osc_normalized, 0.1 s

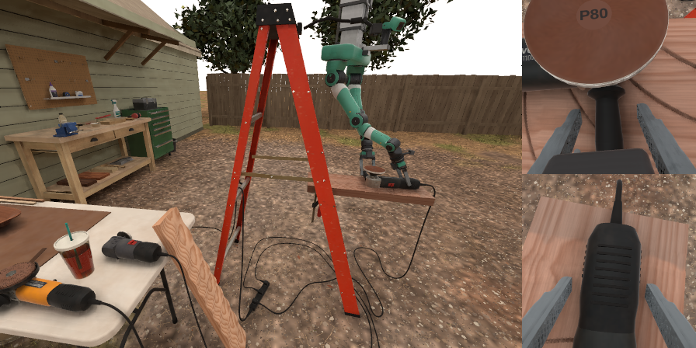R 498 -205 862, 41 26 -87, 52 -85 -1, 80. L 298 -236 866, 28 -44 -85, -85 -52 -1, 60. Base. Camera 529 -1663 1369, -56 74 -37, 80 60 1

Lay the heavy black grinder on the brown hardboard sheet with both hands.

[0.000, 0.000, -0.028, 0.000, 0.000, 0.000, -1.00, 0.000, 0.000, -0.031, 0.000, 0.000, 0.000, -0.51, 0.000, 0.000, 0.000]
